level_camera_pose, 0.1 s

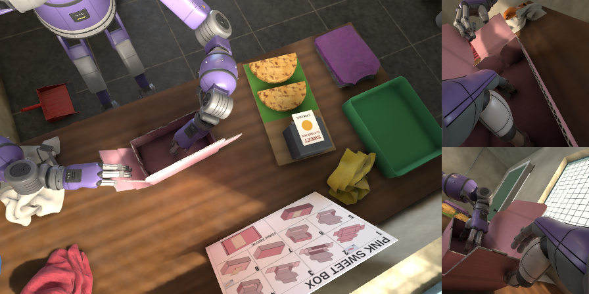R -228 727 119, 66 75 7, 75 -66 -2, 44, tips 14 18 124, 23 77 126, 7 77 125, -10 40 66. L -49 827 249, 0 100 -2, 80 1 60, 87, tips 16 3 125, 24 -98 126, 5 -99 125, -10 -40 66. Base. Camera 843, 8 96 27, 100 -8 0
R443682280566575507575434498044t500500500i500500500m500500500r500500500 L488707312500600498580501560087t500500500i500500500m500500500r500500500 B500500500

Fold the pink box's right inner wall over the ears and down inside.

R442681284564573523576434500043t501501500 L488712313501600502580499560086t500497501m503496501
